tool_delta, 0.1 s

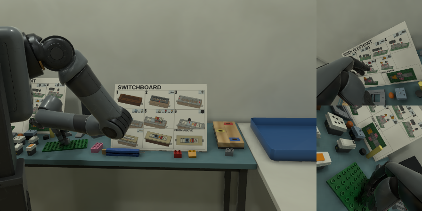R -450 495 1218, 20 98 7, -33 0 94, 16, tips 17 32 122, 24 57 123, 6 72 126, -14 43 56. L -655 242 1281, 0 100 0, 38 0 -92, 96, tips 17 13 122, 29 -106 123, 6 -107 125, -18 -107 121. Base. Camera 1286, -1 27 96, 100 3 0

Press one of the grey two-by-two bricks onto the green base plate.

R498498498500500500485t503523491i500496498m500480492r500500500 L500500500 B500500500
